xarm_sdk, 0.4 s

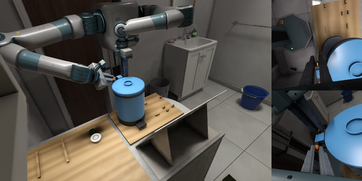R 307 -264 244, -34 77 -54, 76 -12 -64, 13. L 320 -178 246, 0 0 -100, 99 -16 0, 12. Base. Camera 968 -635 655, -64 53 -56, 66 75 -5
right.set_servo_cartesian([307.1, -263.5, 243.9, -130.2, -32.6, 48.6])
right.set_gripper_position(85)
left.set_servo_cartesian([320.2, -178.4, 246.3, -179.9, 0.1, 80.5])
left.set_gripper_position(81)
base.move(0.0, 0.0, 0.0)

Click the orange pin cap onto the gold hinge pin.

right.set_servo_cartesian([307.3, -263.5, 244.0, -130.1, -32.7, 48.7])
right.set_gripper_position(184)
left.set_servo_cartesian([320.5, -177.4, 246.5, -179.8, 0.1, 80.5])
left.set_gripper_position(148)
base.move(0.0, 0.1, 0.0)
